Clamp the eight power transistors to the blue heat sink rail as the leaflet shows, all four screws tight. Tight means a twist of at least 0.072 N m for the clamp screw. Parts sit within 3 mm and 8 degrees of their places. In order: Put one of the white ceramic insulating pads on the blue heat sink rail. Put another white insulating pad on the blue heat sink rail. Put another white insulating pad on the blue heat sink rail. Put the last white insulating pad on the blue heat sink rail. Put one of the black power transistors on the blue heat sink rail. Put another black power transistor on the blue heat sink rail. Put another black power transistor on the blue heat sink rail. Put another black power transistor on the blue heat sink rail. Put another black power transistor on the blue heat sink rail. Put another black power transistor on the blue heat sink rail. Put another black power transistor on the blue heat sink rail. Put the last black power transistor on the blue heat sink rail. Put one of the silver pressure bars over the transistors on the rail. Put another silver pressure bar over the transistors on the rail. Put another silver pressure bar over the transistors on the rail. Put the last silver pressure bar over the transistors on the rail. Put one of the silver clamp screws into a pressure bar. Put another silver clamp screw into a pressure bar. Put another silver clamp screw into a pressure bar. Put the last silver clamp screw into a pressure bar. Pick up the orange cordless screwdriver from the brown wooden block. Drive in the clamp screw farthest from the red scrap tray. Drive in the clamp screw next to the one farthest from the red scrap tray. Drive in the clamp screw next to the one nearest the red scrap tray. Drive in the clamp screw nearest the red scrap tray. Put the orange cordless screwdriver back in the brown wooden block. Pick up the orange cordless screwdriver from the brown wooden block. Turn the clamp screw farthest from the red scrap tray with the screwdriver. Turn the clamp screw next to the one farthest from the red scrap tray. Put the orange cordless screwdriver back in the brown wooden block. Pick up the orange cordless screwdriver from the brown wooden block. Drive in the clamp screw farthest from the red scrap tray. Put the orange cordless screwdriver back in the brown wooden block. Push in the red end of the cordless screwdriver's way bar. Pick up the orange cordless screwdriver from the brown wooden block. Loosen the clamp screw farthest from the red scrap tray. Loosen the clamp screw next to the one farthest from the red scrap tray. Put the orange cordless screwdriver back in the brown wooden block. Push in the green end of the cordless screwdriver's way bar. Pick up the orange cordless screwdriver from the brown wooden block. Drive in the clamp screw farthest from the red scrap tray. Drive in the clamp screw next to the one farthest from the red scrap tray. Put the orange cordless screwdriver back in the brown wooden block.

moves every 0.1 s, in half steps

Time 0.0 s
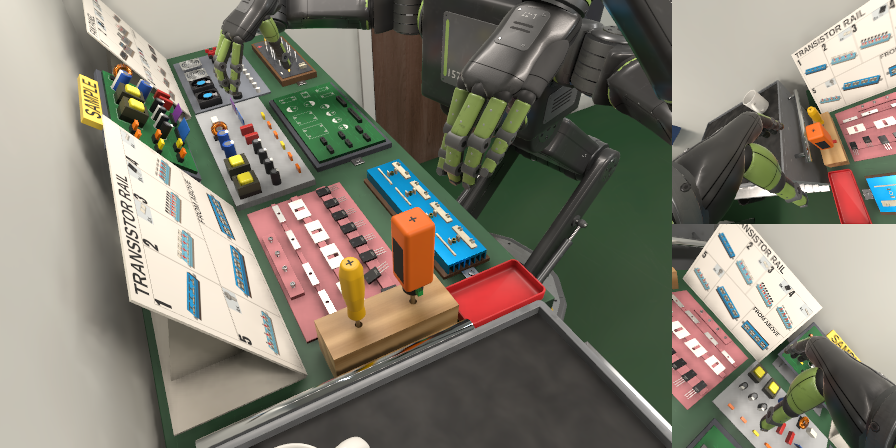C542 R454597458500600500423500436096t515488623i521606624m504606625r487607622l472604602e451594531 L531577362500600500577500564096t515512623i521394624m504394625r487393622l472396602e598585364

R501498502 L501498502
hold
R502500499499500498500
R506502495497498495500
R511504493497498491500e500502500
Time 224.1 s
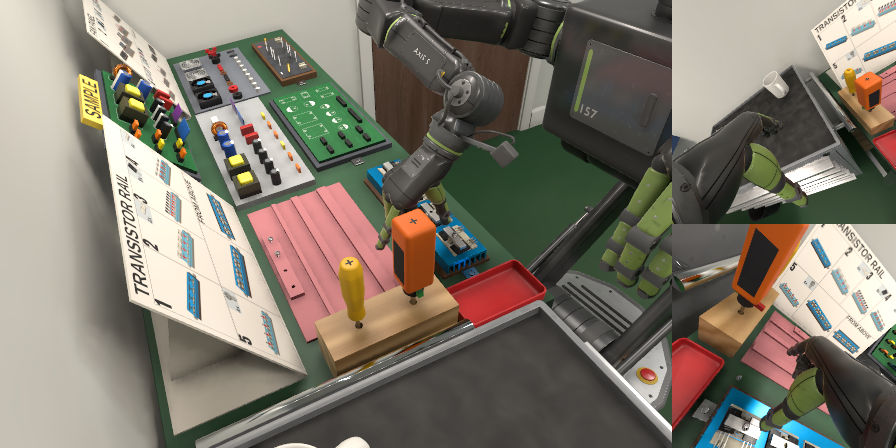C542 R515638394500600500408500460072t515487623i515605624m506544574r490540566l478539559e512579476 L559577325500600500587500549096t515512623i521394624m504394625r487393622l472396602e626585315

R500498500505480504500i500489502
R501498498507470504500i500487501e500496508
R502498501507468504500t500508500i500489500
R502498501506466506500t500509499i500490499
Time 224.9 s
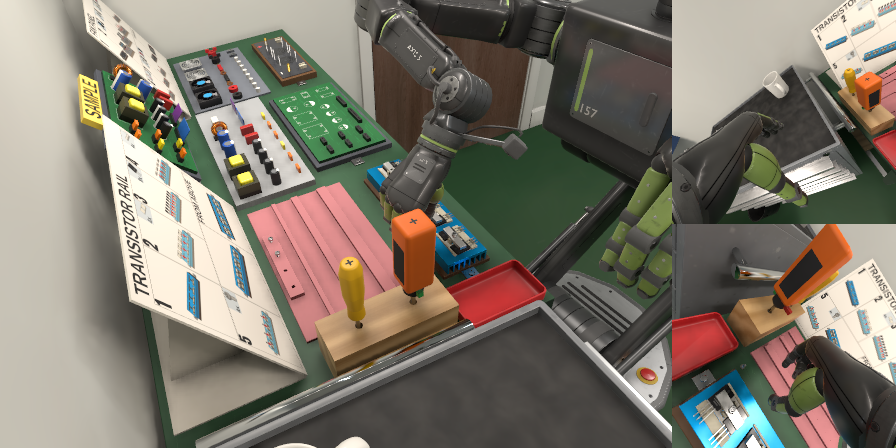C542 R515639394490599509435500424027t515518625i515576626m506543574r490540566l478539559e511579481 L559577325500600500587500549096t515512623i521394624m504394625r487393622l472396602e626585315

R501496502506466508500t500509500i500487500
R503498503504466507500t500510500i500492500
R504500501504468507500t500509500i500493500
R505498497503468509500t501508498i501490498m500500499r500500499
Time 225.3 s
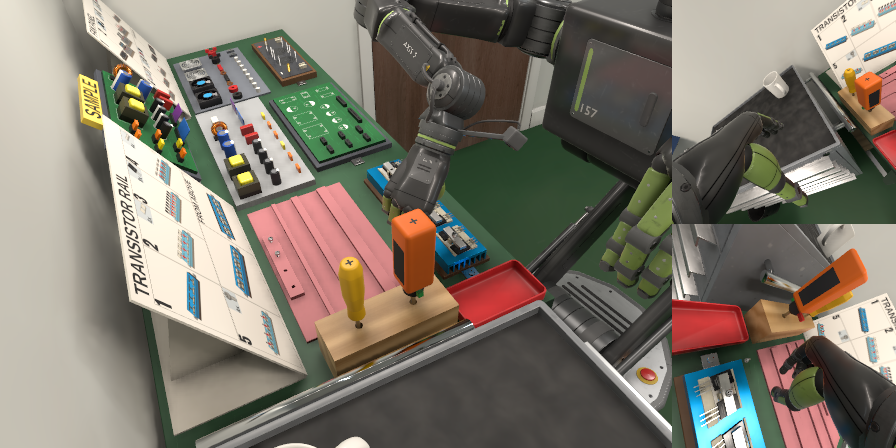C542 R515639393481598509459500409008t515530625i515562626m506543574r490540566l478539559e511579484 L559577325500600500587500549096t515512623i521394624m504394625r487393622l472396602e626585315

R507498496503466509500t500502500i500498500m501500500r500501500e502494507
R510498495502466509500t500501500i500501500m500500501r500501500
R513500491502468509500m500500501r500500501
R514504489502468509500r500499500
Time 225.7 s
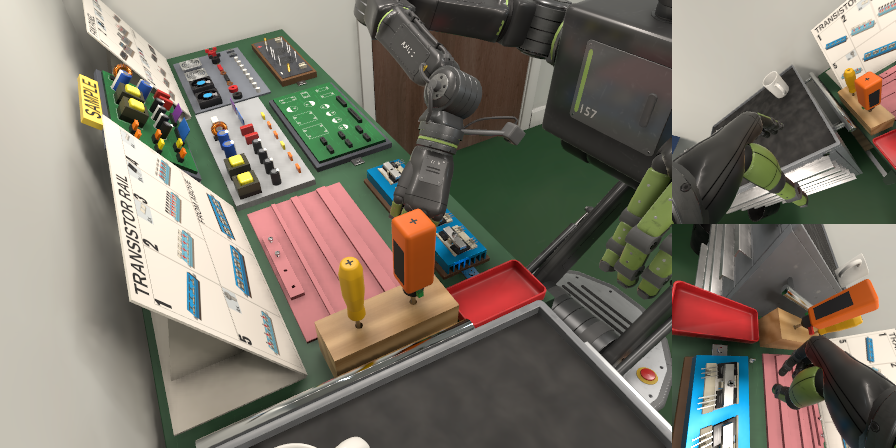C542 R517639392473596506481500402005t515532624i516561625m506543575r490541566l478539559e511578485 L559577325500600500587500549096t515512623i521394624m504394625r487393622l472396602e626585315

R514508489502466509500
R513512491499466510500
R511516491497468510500
R514518489497466510500
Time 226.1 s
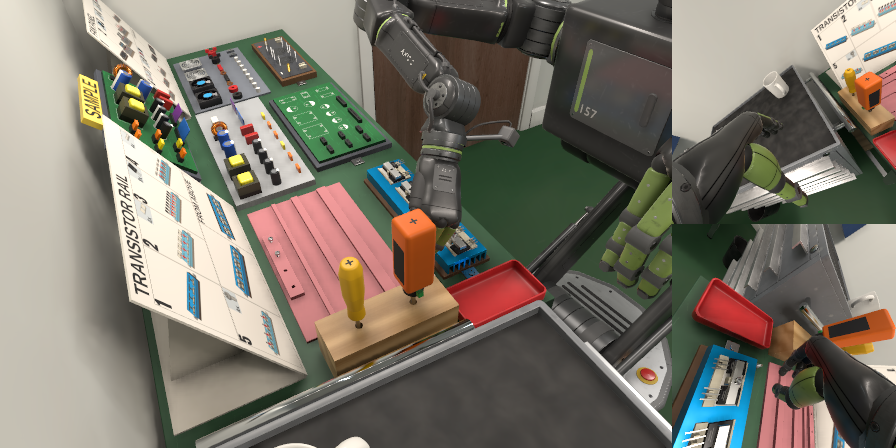C542 R519641388465594498506500400005t515532624i516561625m506543575r490540566l478539559e511581485 L559577325500600500587500549096t515512623i521394624m504394625r487393622l472396602e626585315

R514520488499466510500
R514520489500468508500e497508495
R511520493498468508500e498508499
R508518494495466509500e498508506
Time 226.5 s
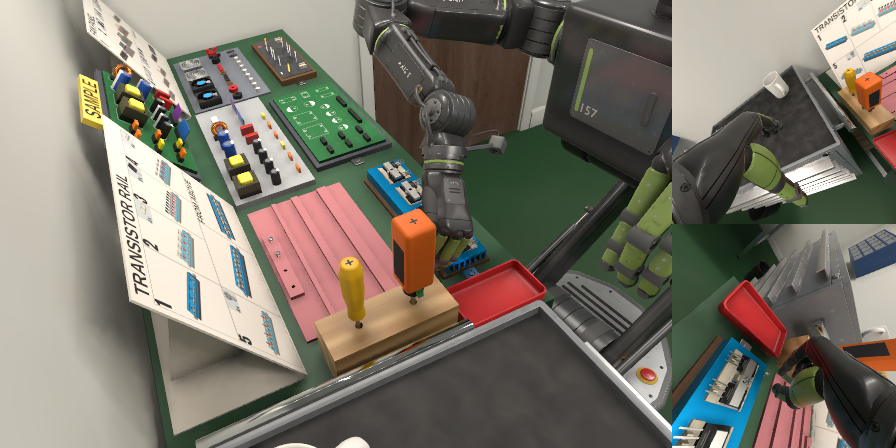C542 R522646385461591488531500405005t515532624i516561625m506543575r490540566l478539559e510583484 L559577324500600500587500549096t515512623i521394624m504394625r487393622l472396602e626585315

R507516496495466509500
R509510498495466509500
R506508502496466507500
R503506503494472506500
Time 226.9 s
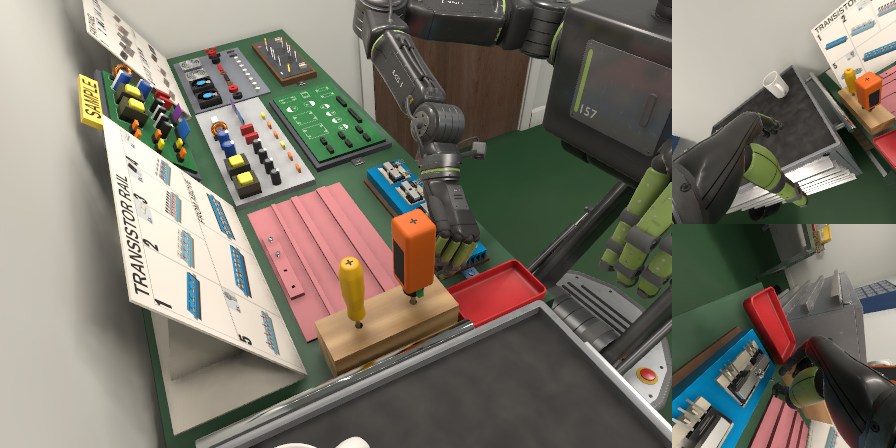C542 R523649384460588474555501416005t515532624i516561625m506543575r490540566l478539559e510584485 L559577325500600500587500549096t515512623i521394624m504394625r487393622l472396602e626585315

hold
R501500502500496500500
hold
hold
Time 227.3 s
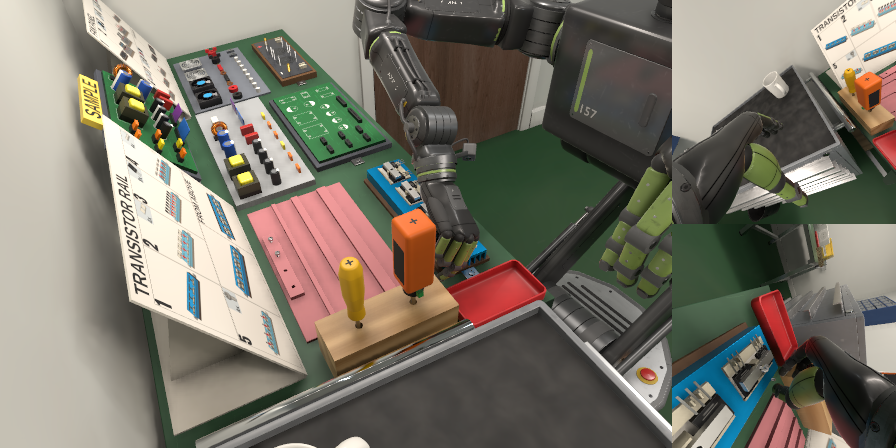C542 R523650384460587471560500420005t515532624i516561625m506543575r490540566l478539559e510585486 L559577325500600500587500549096t515512623i521394624m504394625r487393622l472396602e626585315

hold
R499502502498500501500
R499508502
R499512502
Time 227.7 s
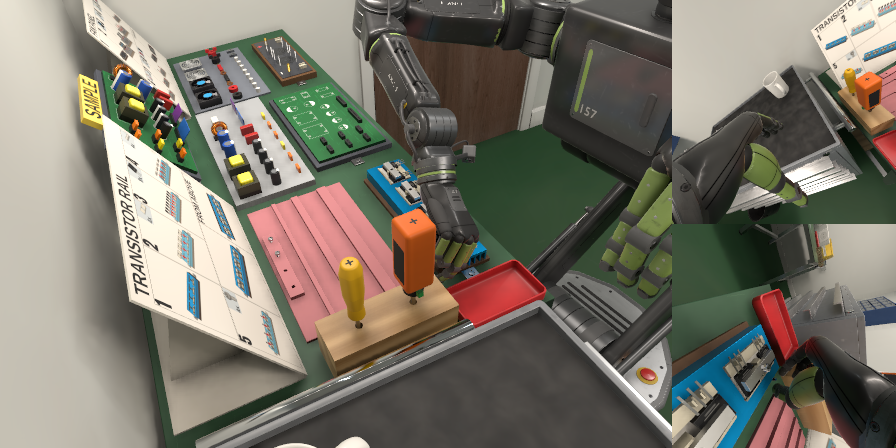C542 R523651384460586470560500420005t515532624i516561625m506543575r490540566l478539559e510586486 L559577325500600500587500549096t515512623i521394624m504394625r487393622l472396602e626585315

R499514502
R501512502
R501506502
R501502502
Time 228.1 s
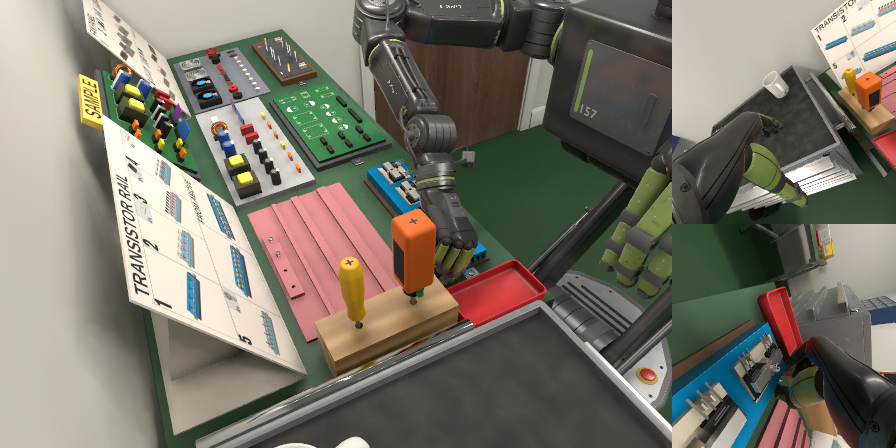C542 R523653384460587470560500420005t515532624i516561625m506543575r490540566l478539559e509587486 L559577325500600500587500549096t515512623i521394624m504394625r487393622l472396602e626585315

hold
hold
hold
Rt500505500i500496500
hold
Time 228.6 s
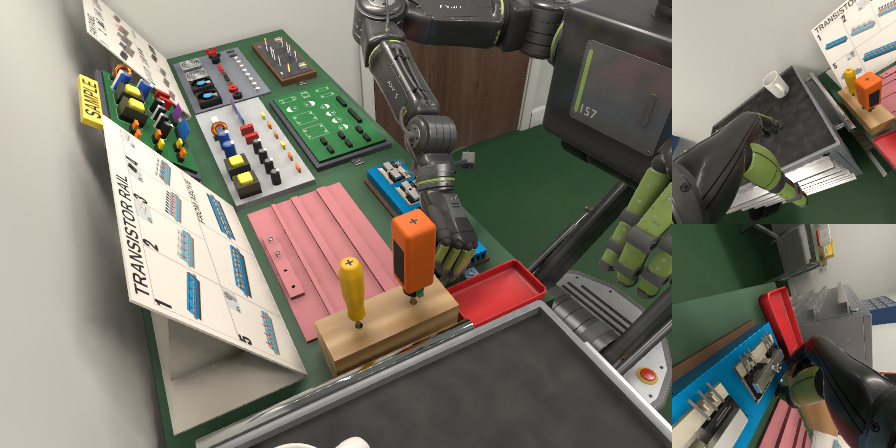C542 R523654384460586470560500420002t515535624i516559626m506543575r490540566l478539559e509588486 L559577325500600500587500549096t515512623i521394624m504394625r487393622l472396602e626585315

Rt500505500i500495500
Rt500505500i501495500
Rt500505500i501495500
Rt500502500
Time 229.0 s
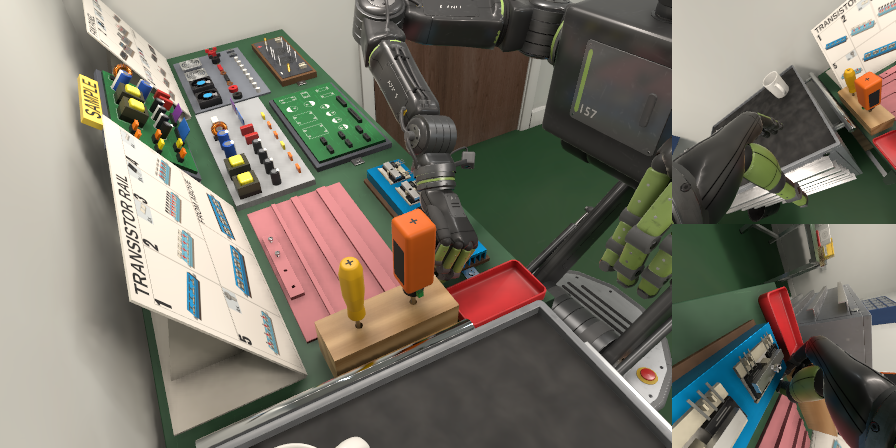C542 R523654384460586470560500420000t515539625i516555626m506543575r490540566l478539559e509588486 L559577325500600500587500549096t515512623i521394624m504394625r487393622l472396602e626585315

Rt501504498i501495498m500500498r500501499
Rt501505498m500500497r500500497l501501498
Rt501508498i501493498m500500497
Rm500500497r500500497l501500497
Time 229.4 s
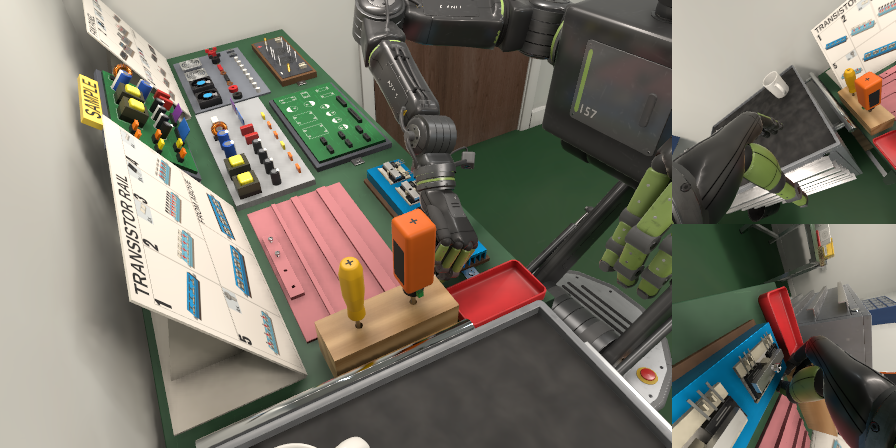C542 R523654384460586470560500420000t515539625i517554626m506544572r490540563l479540557e509588486 L559577325500600500587500549096t515512623i521394624m504394625r487393622l472396602e626585315

Rm500500497r500500497l500500498
Rm500500497l500500498
Rt501506498r500501498l500501498
R499498502l500501499
R501494502
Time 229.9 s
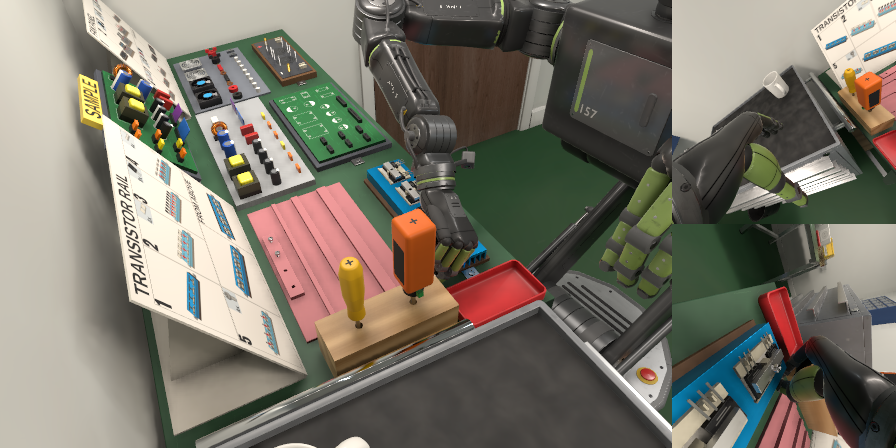C542 R523653384460587470560500420000t515539625i517554626m506544568r490541560l479540554e509588486 L559577325500600500587500549096t515512623i521394624m504394625r487393622l472396602e626585315

R501490502i501494498
R501484502
R502478501e503484497
R502474501e504476501
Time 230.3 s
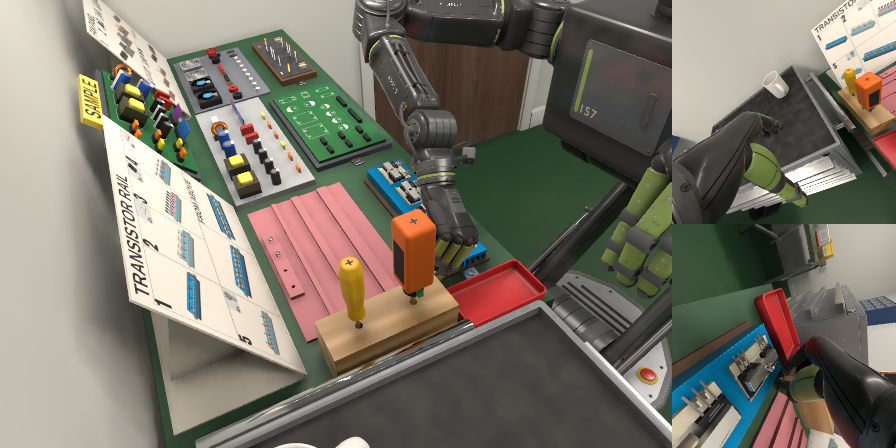C542 R523651384460586470560500420000t515539625i517554626m506544568r490541560l478540555e510585486 L559577325500600500587500549096t515512623i521394624m504394625r487393622l472396602e626585315

R502478501
hold
hold
hold
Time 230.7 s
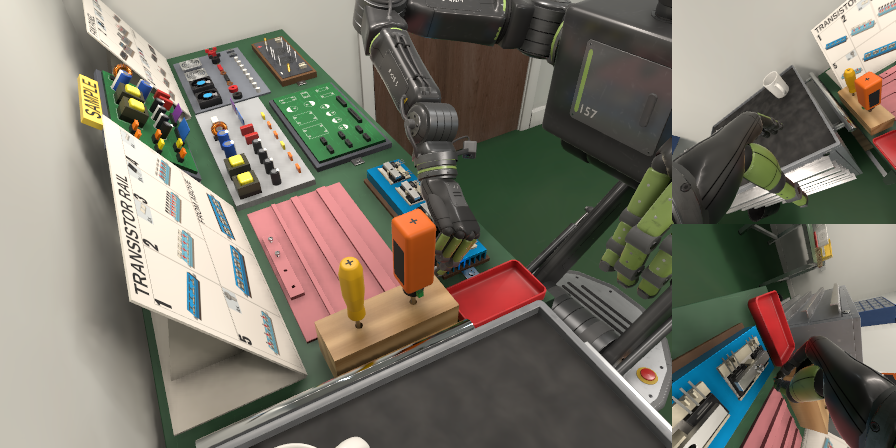C542 R523648383460586470560500420000t515539625i517554626m506544568r490541560l478540555e510583486 L559577325500600500587500549096t515512623i521394624m504394625r487393622l472396602e626585315

hold
R498498506500504500500
R495498509501508498500
R492496514504510495500
